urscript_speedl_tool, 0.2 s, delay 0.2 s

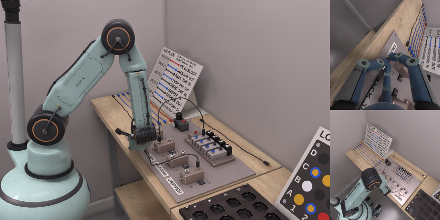R -133 737 1190, -20 63 75, 74 -41 54, 12, tips 0 1 140, 16 10 146, -15 16 150. Camera 755, -1 44 90, 100 2 0

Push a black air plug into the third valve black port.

speedl(in_tool([0.001, -0.001, 0.000, 0.00, 0.00, 0.00]), a=5)
rq_move(236)
set_thumb([0.000, -0.069, 0.031])
set_index([0.000, 0.000, 0.000])
set_middle([0.000, 0.000, 0.000])
